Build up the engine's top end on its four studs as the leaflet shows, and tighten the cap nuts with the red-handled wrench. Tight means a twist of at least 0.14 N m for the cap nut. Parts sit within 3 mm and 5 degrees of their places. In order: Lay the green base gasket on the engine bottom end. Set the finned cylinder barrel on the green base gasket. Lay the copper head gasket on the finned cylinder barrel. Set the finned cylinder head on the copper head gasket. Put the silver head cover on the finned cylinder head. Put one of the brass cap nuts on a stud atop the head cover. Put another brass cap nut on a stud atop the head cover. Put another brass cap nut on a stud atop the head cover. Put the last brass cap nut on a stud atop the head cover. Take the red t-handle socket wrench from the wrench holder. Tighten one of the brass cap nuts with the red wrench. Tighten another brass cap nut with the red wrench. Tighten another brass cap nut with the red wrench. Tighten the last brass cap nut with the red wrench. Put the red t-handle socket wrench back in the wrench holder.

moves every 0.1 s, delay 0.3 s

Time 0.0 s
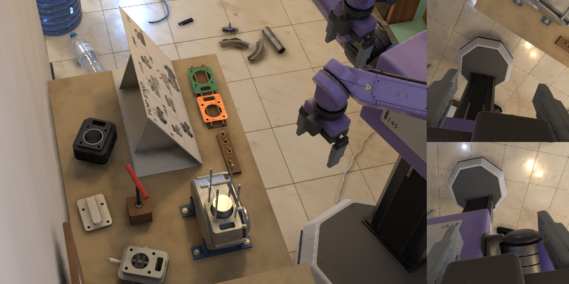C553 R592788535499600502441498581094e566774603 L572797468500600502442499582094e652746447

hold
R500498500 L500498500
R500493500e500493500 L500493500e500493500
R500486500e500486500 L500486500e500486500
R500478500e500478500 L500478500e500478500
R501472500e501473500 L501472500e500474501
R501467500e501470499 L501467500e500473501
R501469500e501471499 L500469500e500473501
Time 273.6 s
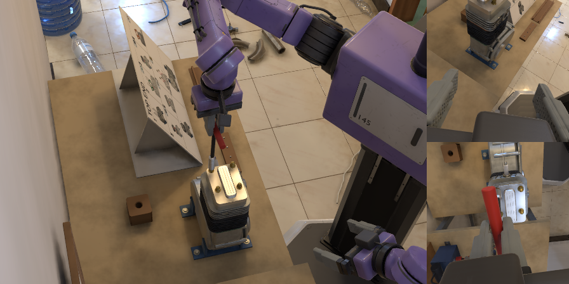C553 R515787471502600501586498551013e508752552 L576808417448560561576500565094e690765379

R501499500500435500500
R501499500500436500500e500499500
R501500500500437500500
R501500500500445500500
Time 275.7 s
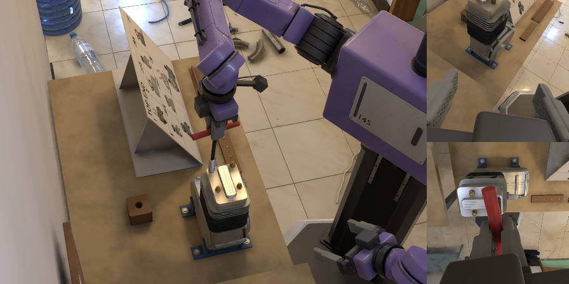C553 R514789471500600502466498594013e508751552 L576808417448560561576500565094e690765379

R500501501500566500500
R500500501500566499500e498506498
R500500501500566499500
R500500500500565499500
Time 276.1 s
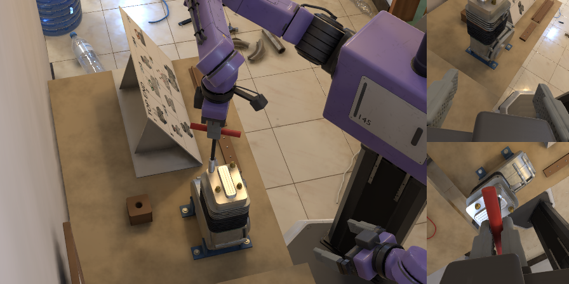C553 R515789471501600502534498594013e508752553 L576808417448560561576500565094e690765379

R501499501500565500500
R501499501501565500500
R501499501501566500500
R500499501501566500500
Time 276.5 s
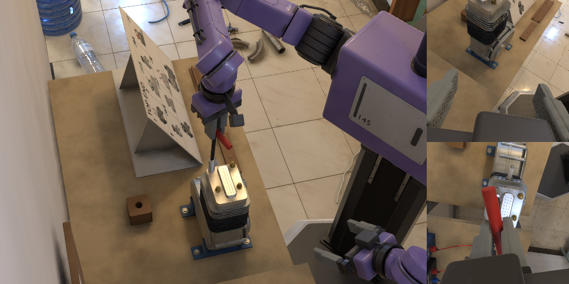C553 R515789471503600500590498544013e508754552 L576808417448560561576500565094e690765379

R500499501501566500500
R500500501501565500500
R501500501500565500500
R501500500500565500500e498506497
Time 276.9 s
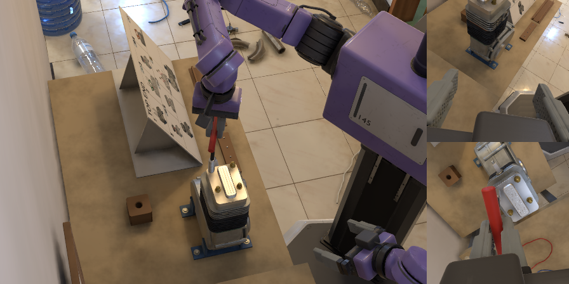C553 R515789470502600498595497469013e507755552 L576808417448560561576500565094e690765379

R501500500501566500500
R501499500501566499500
R501499500500566499500
R501499500500565499500
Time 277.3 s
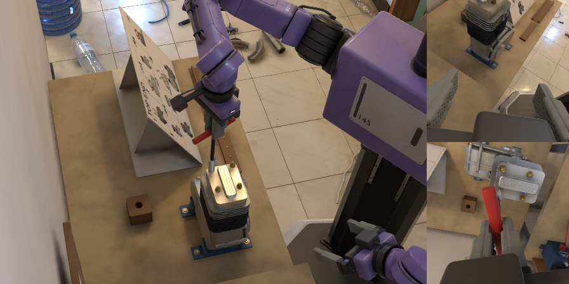C553 R514789470500600497548497412013e507756552 L576808417448560561576500565094e690765379

R501499500500565500500
R501499500500565500500
R501499500500565500500
R501499500500565499500
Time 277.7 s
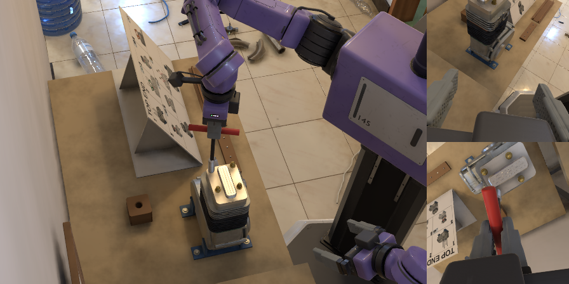C553 R513789470499600498473498404013e506757551 L576808417448560561576500565094e690765379

R500499500500566499500
R500499500500564499500
R500500500501556500500e497506497
R501499500501543500500
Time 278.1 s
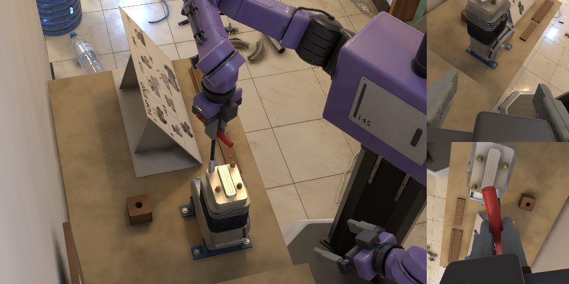C553 R513789471497600499414497449013e506758551 L576808417448560561576500565094e690765379

R501498501
R501497501500508500500
R501494501
R501492501500498500500
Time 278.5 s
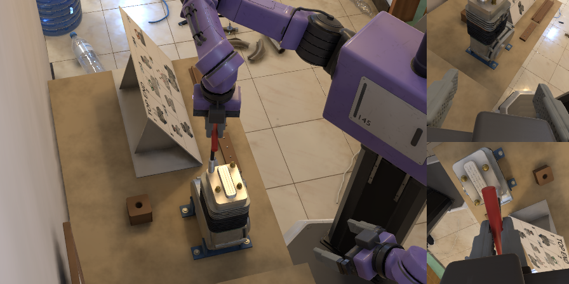C553 R513789471498600501400498508013e505760550 L576808417448560561576500565094e690765379

hold
hold
R501499500
hold
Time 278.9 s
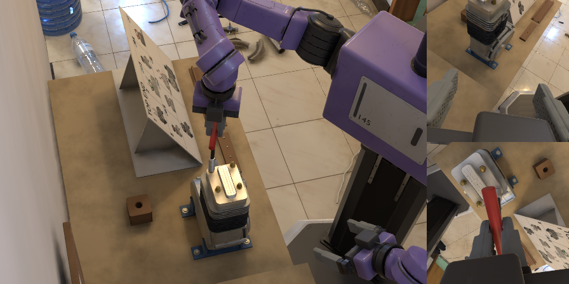C553 R513787471498600501401498511013e506759550 L576808417448560561576500565094e690765379

hold
R500499500500489500500
R500499500500476500500
R501499500500459500500
R501499500500447500500
